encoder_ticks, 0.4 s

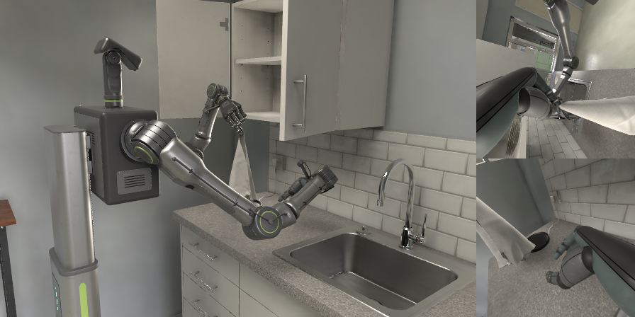R joints 39 27 76 83 -91 1, 680 -202 1062, -44 63 -64, 82 57 0, 19, tips 18 30 148, 18 81 150, 7 52 88, -12 48 79, -26 46 71. L joints 63 10 104 80 -109 -57, 600 -8 1318, 40 -43 -81, 58 80 -14, 0, tips 12 -49 149, 20 -62 150, 8 -53 76, -12 -51 68, -26 -49 61. Torso joints 831. Camera -367 -1329 1530, 57 80 -20, 81 -58 0
2492,2355,2909,2995,1018,2063,19,18,30,148,18,81,150,7,52,88,-12,48,79,-26,46,71,2770,2156,3235,2964,810,1394,0,12,-49,149,20,-62,150,8,-53,76,-12,-51,68,-26,-49,61,831

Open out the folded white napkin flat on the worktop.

2492,2355,2909,2995,1018,2063,19,18,30,148,18,82,150,7,52,88,-12,48,78,-25,47,70,2770,2156,3235,2964,810,1394,0,18,-60,146,21,-53,147,8,-53,76,-12,-51,68,-26,-49,62,831
